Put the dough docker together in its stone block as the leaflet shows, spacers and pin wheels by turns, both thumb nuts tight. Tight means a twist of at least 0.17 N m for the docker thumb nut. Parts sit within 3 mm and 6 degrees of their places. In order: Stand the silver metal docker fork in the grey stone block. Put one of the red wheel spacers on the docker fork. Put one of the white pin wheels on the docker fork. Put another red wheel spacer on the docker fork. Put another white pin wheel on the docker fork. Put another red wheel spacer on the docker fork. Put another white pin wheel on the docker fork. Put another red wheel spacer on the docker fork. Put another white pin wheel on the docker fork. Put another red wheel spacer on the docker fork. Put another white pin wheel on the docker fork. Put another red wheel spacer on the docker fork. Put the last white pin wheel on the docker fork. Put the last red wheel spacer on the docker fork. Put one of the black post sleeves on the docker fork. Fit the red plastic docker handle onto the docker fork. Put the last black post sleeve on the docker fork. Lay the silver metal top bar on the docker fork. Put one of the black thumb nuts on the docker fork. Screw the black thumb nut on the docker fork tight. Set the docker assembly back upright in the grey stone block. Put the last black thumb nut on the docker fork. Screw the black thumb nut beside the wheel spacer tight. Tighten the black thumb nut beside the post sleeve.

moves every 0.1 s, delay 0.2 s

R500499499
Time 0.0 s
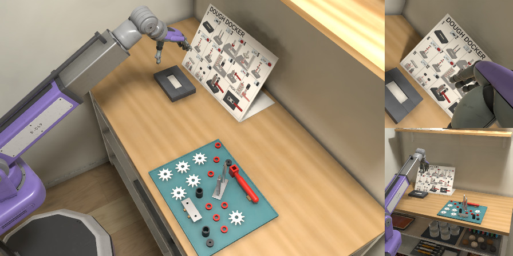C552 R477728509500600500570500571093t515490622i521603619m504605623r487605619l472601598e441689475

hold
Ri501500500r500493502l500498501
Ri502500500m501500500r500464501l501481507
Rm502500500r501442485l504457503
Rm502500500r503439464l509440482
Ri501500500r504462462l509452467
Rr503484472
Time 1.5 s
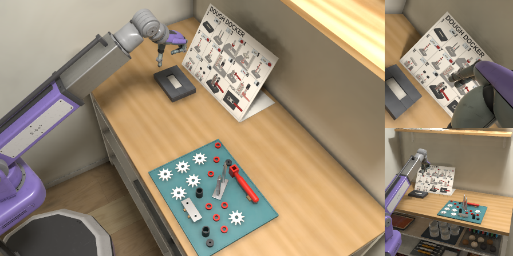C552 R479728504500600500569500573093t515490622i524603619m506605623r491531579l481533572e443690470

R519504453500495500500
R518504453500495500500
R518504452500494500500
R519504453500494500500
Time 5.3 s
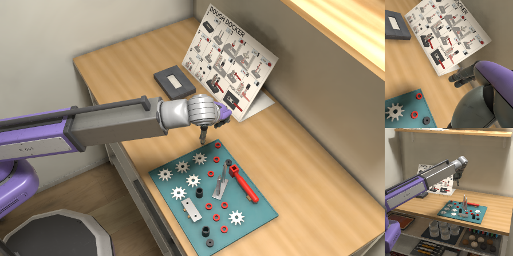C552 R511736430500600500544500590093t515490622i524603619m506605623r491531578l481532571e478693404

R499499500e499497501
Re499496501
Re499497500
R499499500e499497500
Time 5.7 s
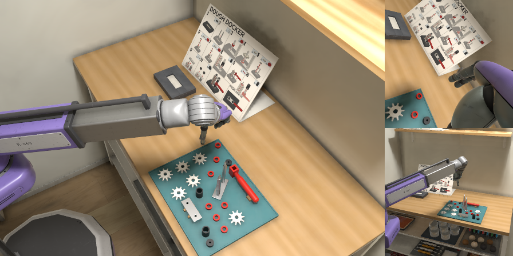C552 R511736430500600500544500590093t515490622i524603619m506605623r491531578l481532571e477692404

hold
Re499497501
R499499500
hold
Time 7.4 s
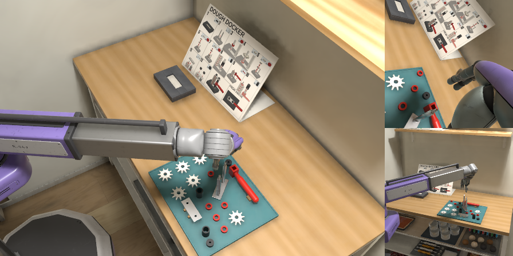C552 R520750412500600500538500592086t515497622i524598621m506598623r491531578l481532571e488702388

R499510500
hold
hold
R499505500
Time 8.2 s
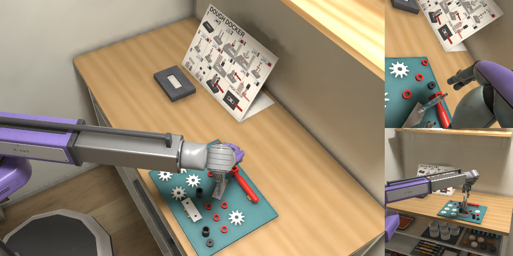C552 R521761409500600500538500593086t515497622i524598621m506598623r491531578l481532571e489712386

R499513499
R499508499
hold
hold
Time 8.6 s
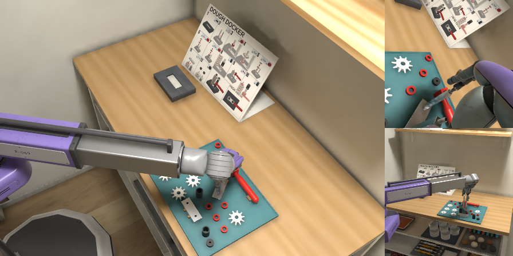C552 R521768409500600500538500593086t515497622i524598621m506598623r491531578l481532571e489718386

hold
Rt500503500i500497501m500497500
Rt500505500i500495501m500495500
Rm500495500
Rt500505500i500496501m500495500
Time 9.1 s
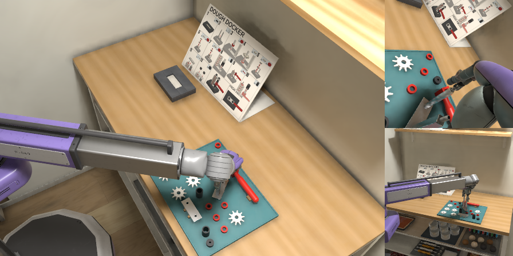C552 R521769409500600500538500593083t515498622i524596621m506597623r491531578l481532571e489718386

Rt500504500i500496501m500495500
Rt500504500i500493501m500495500
Rt500503500i500493501m500495500
Rt500503500i500495500m500495500
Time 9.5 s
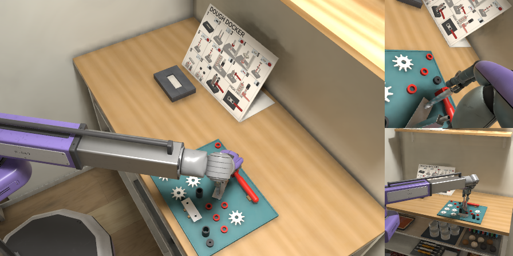C552 R521769409500600500538500593071t515504622i524590623m506590623r491531578l481532571e489718386

Rt500503500i500501500m500495500
Rt500503500m500495500
Rt500503500m500495500
Rt500504500i500501500m500495500
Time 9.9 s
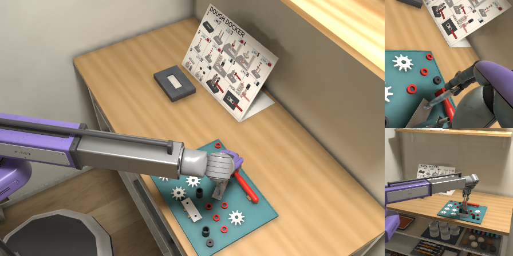C552 R521769409500600500538500593063t515508622i524586623m506584623r491531578l481532571e489718386

Rt499500500i500502500m501500500
Rt500511499i499496500m500495499r500500498l501500499
Rt501523497i499490501m500490498r500499496l502499496
Rt502531493i499485500m500485496r500499496
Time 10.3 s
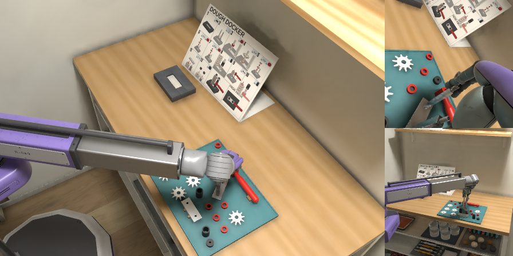C552 R521769409500600500538500593060t515509622i524589623m506581623r491531578l481532571e489718386

Rt502527494i499483501m500490498r500499496l502499496
Rt503525493i498477499m500494499r500499496l502499496
Rt501510497i499491499m500494499r500499496l501499496
Rt501513496i499487496m500487497r500499496l501499496
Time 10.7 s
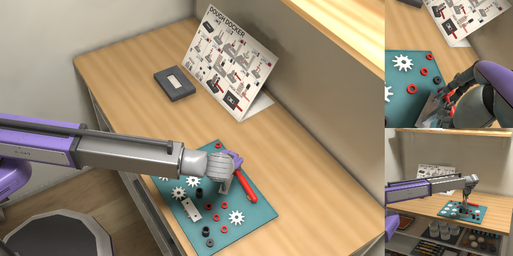C552 R521769409500600500538500593019t517536617i523574624m506567620r492530574l483531566e489718386

Rt498483506i501499500m500506503r500502505l499502507
Rt498484507i501500501
Rt498487506
Rt499501502i501498500
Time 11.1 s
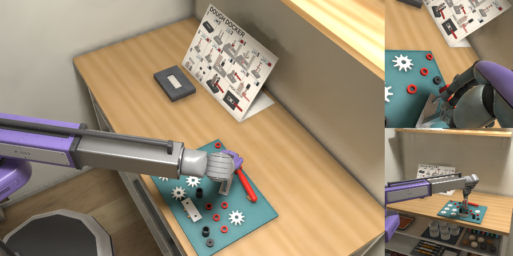C552 R521769409500600500538500593011t516537618i523564622m506564621r492530575l483531566e489718386

Rt500505500i500495499
Rt500506500i500495499
Rt500505500i500497500
hold
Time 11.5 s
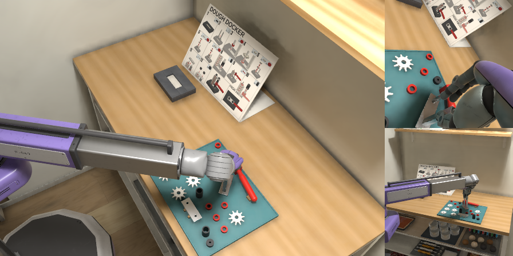C552 R521769409500600500538500593018t515533622i524562622m506571623r492532578l482532570e489718386

Rt500503500i500499500
Rt500503500i500497499
Rt500503500i500497499
Rt500503500i500499500
Rt500503500i500501501
Rt499503500
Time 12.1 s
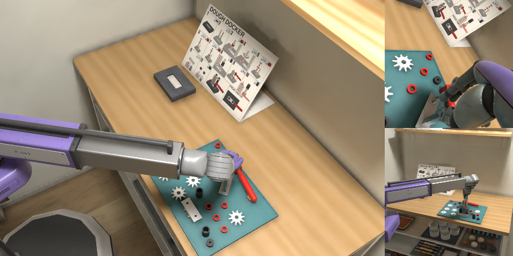C552 R521769409500600500538500593009t515540622i524558622m506571623r492532578l482532570e489718386

Rt499503500i500499500
Ri500496499
Ri500495499
Rt500501500i500496499
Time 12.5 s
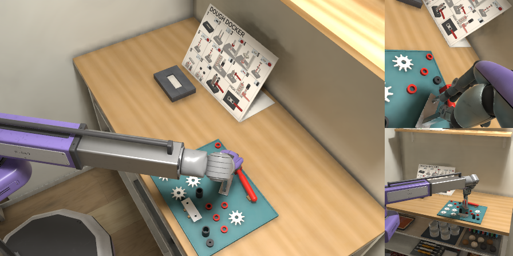C552 R521769409500600500538500593006t515543622i524558622m506571623r492532578l482532570e489718386

Ri500496499
Rt501509496i499496499m500495499r500499498l500500499
Rt503520490i498491497m500489497r500499496l501499497
Rt500499500i500499499m500499500r499500500l500500501
Rm500500501r500500501
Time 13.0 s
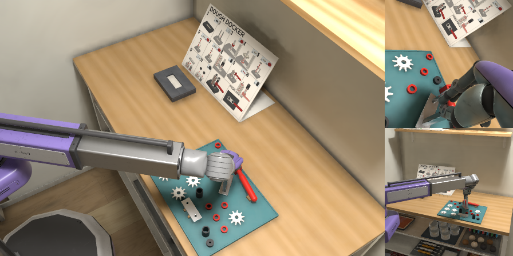C552 R521769409500600500538500593002t515544622i524553621m506570623r492532578l482532570e489718386

Rt501496502m500499502r500500502
Rm500497501
R498496500m500496500
R498492500m500495500
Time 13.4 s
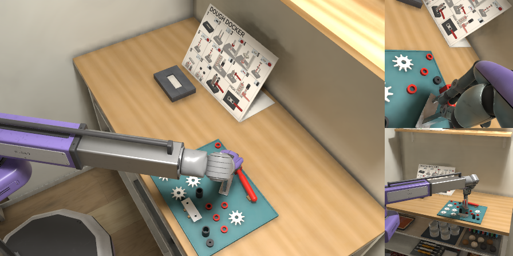C552 R521769409500600500538500593000t514544622i524553621m506565623r491531578l482532570e489718386

R498487500m500495500
R498485500m500495500
R500484499500499500500m500495500
R503483497500497500500m500495500
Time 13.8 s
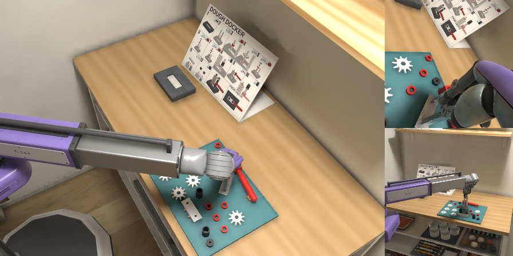C552 R521766409500600499538500593000t514544622i524553621m506559623r491531578l482532570e489716386

R506483495500496500500m500495500
R507485495500495500500t502509496i499495498m500496497r500500498l501500500
R506489496500496500500t503519490i497490496m500491494r500499496l501500497
Rt505528484i496486494m499487492l502499496
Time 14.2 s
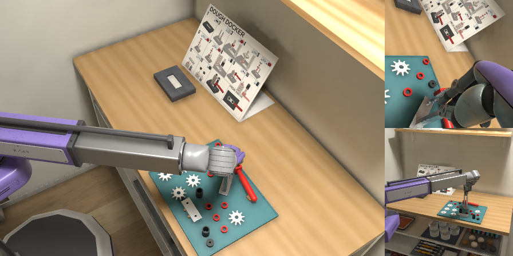C552 R522760408500600499535501594000t514544622i524553621m506554623r491531578l482532570e491711384

Rt505527484r500499496l502499496
Rt505526485r500499496l502499496
Rr500499496l501499496
Rt504522488i497488495m498491496
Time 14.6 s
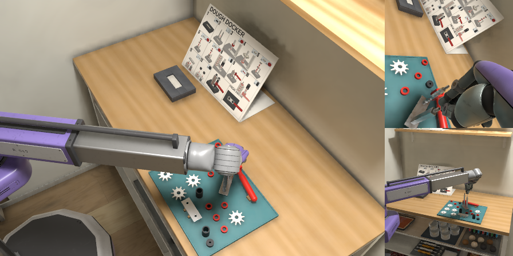C552 R524757406500600499531500595000t514547621i523551620m507553622r492530575l483531566e494708383

Rt503515493i500499500m498491495
Rt502490503i502519504m498486486r499500500l500500501
Rt501463504i500540502m499483474r500501503l500500502
Rt500450502i497542499m500484469
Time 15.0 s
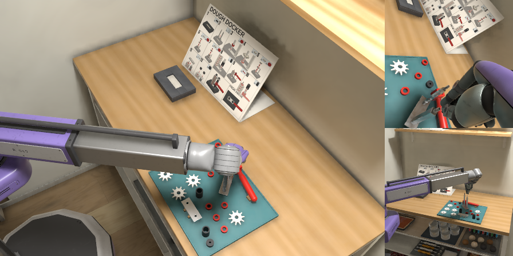C552 R524757406500600499531501595000t513546621i521553620m506553622r492529572l484530562e494708383

Rt500457499i495529497m501494477r500501503l499502505
Rt501475496i495517495m501499488r500501504l499502506
Rt501488497m501500496l499501504
Rm500500499l500501502
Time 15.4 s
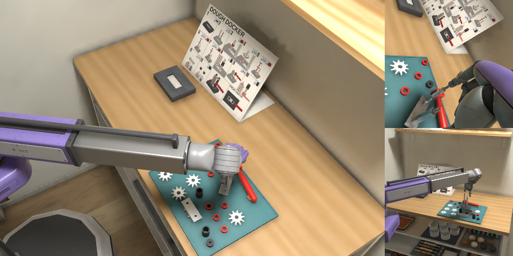C552 R524757406500600499531501595054t515498624i518597621m506536589r492531575l483531566e494708383

Rt500500499i499496501l500501502
Rt500505500i500492502
R500500501500499500500t500509500i500490503
Rt500510500i500493502
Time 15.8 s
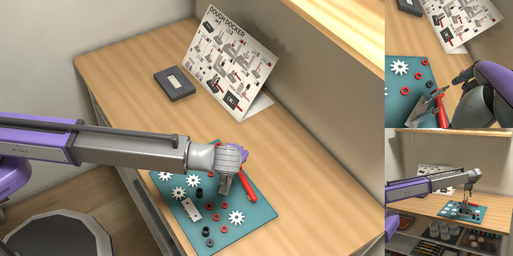C552 R524757406500600499531501595062t515491622i515600619m506536587r492531578l482532570e494708383

Rt500511500i500494501
Rt500511500i500493501
R499500500t500511500i500491501
Rt500509500i500491501
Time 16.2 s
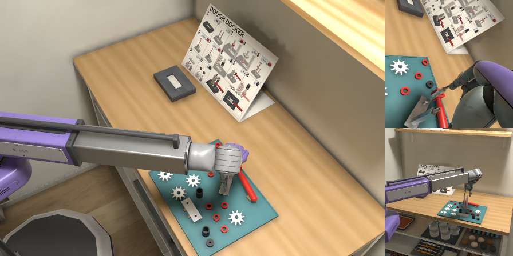C552 R524758407500600499531501595044t515504622i515590622m506536587r492531578l482532570e494709383

Rt500507500i500491501
R500500501t500505500i500490500
Rt500504500i500489500
R499500501t500505500i500493500
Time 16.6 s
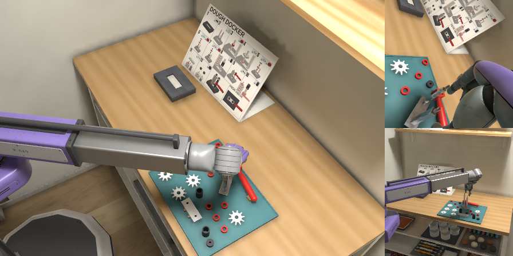C552 R524758407500600499531501595028t515515622i516579623m506536587r492531578l482532570e494709383

Rt500506500i500494500
R499500500t500507500
R500500501t500507500
R500500501t500503499i500493499m500500499r500500499
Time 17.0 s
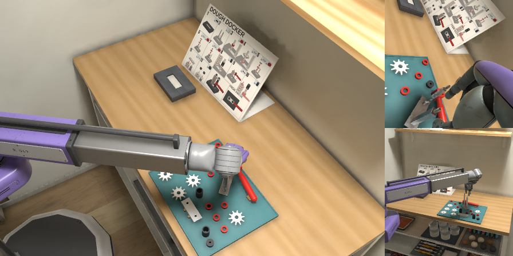C552 R524758407500600499531501595017t515521622i516570623m506536587r492531578l482532570e494709384

R500501501t500499500i499500500
R499505500t500502500
R499509500t501508498i501495499m500500499r500500498l500500499
R499511499t500502500i500501500r500500499l501500500
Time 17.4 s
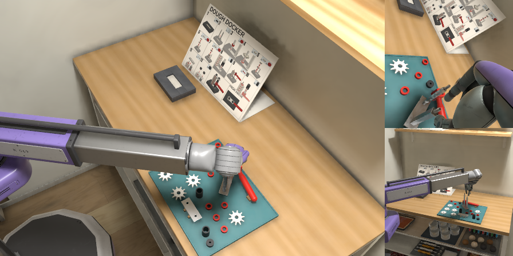C552 R524759407500600499531501595011t515524622i515566623m506536586r492531578l482532570e494710384

R500511499m500500501r499500500l500500501
R500511500r500500501
R499510500
R499510500
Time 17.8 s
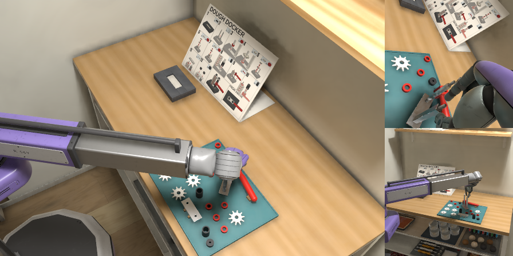C552 R524764407500600500531500595009t515527622i515567623m506536586r491531578l482532570e494713383

R499508500
R499505500
hold
hold
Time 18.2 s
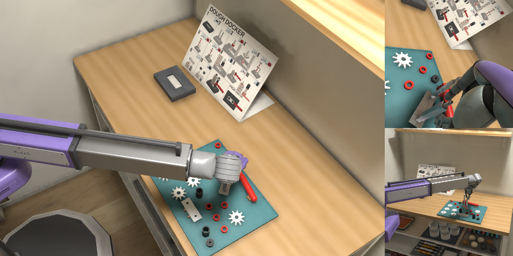C552 R524768407500600500530500595010t515527622i515568623m506536587r492531579l482532571e495717383

Rt500501500i500501500
Rt500505500i500498500
Ri500497500
Rt499505500i500497500
Rt500504500i501496499
Rt500504500i501495499
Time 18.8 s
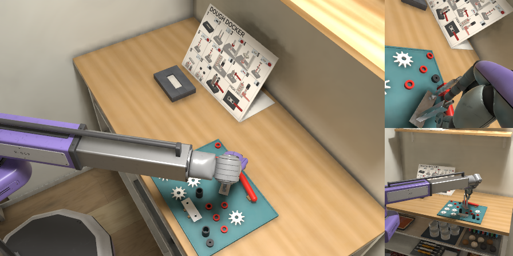C552 R524768407500600499531501595006t515530622i515566623m506536587r492531579l482532571e494718383

Rt500504500i500498500
Rt500504500i500503501
Rt500504500i500502501
Rt500499500i500498500
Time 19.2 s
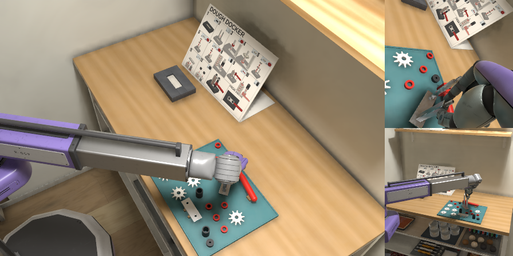C552 R524768407500600499531501595000t515535622i516561622m506536587r492531579l482532571e495718383

Ri500496499
Ri500495499
Rt501510497i501492498m500500499r500500499l501500500
Rt503524490i504479493m501498496r500499496l501499497
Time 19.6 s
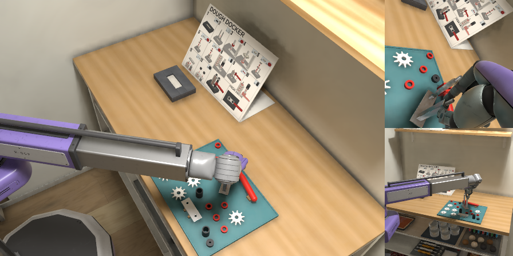C552 R524768407500600499531501595000t515536622i516562622m506536587r492531579l482532571e494718383

Rt505534481i506468485l502499496
Rt505534480i506466483m500498496r500499496
Rt505533481i504466483m500498496r500499496l502499496
Rm500498496r500499496l501499496
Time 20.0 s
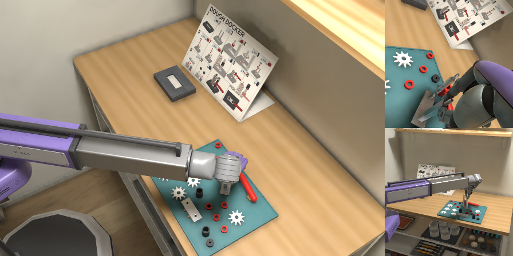C552 R524768407500600500531500595000t515539621i519559622m507535584r492531576l482531568e495718383

Rt507533481m500498496r500499496l501499496
Rm500498496r500499496l501499496
R499497500r500499496l501500497
R499494500t508534480m501499496r500499496
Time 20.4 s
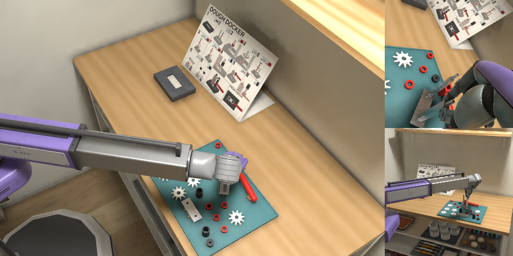C552 R524768407500600499530501595000t514538622i517558622m506534583r492530572l484530563e495718383

R499491500m501499496r500499496l500501498
R499489501
R499488501t508533480m500499496r500500496l500501499
R499488500
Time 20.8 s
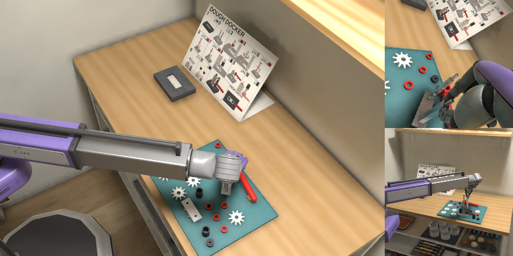C552 R524767407500600499530501595000t514539622i517559622m507534580r492528568l484530559e494716383

R499488500m500499496l500501499
R499488500m500499496r499500497
R499488501
R499489501m500499496
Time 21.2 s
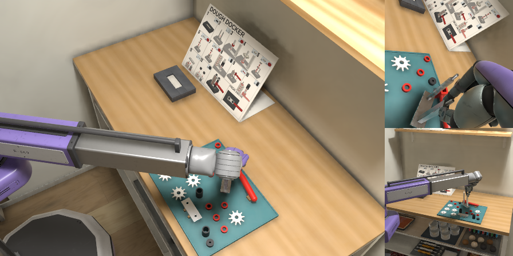C552 R524762407500600499531501595000t514539621i517559622m507533576r492528565l483531557e494713383

R499491501
hold
R499497500m500501498
hold
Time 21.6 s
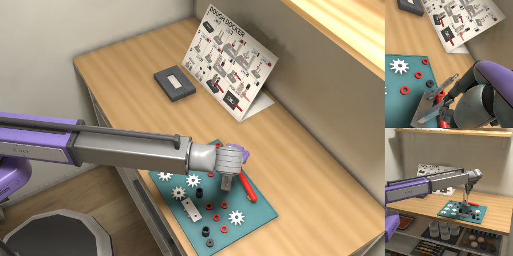C552 R524759407500600499531501595000t514539621i517559622m507532572r492528564l483531556e494709384

hold
R494497507
R489495514500501500500
R487494520
R488495524
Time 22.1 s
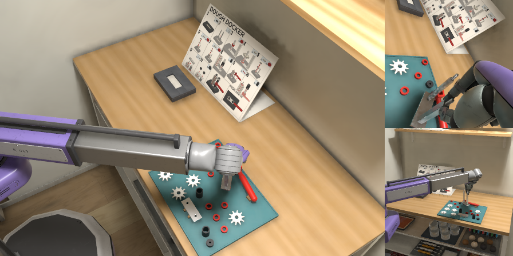C552 R524758408500600499531501595000t514539621i517559622m507533570r492528564l483531556e494709384

R488497531501499500500
R487498538502497500500
R487498542502496501500t509532481
R486499542501496501500
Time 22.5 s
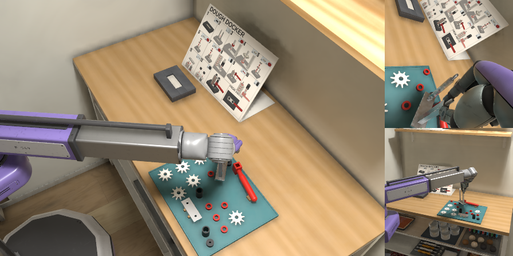C552 R519757417500600499531501595000t514539621i517559622m507533570r492528564l483531556e489708393

R486498543501496501500
R486498544501496500500
R487498544501496500500
R487498545502496501500
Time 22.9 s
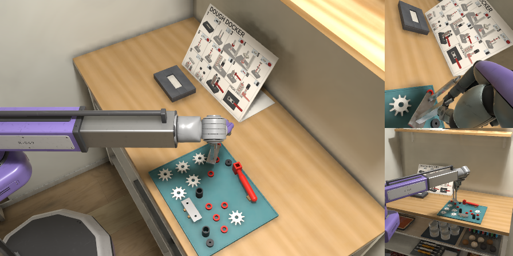C552 R513757434499600501526500597000t517539621i517559622m507533570r492528564l483531556e485708407

R487499545502496501500
R486500545501496501500t503532481
R486499543501495500500
R486499542501494500500
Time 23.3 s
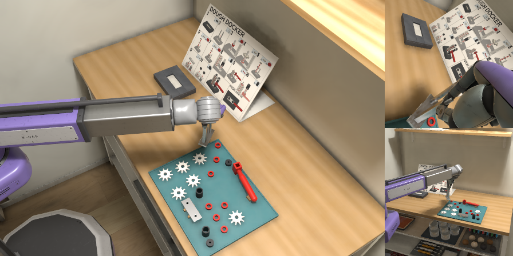C552 R508756453498600502520498598000t519539621i516559622m507533570r492528564l483531556e482708422

R486499543501492500500
R485500543501491500500t502532481
R485500544501490500500
R485500545501489500500
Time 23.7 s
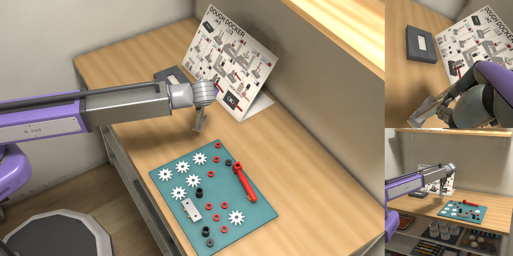C552 R502757470497600502512498599000t519539621i516559622m507533570r492528564l483531556e479709437

R486500545501489500500t501532482
R486500543501490500500
R485500542500490500500
R485500542500490500500
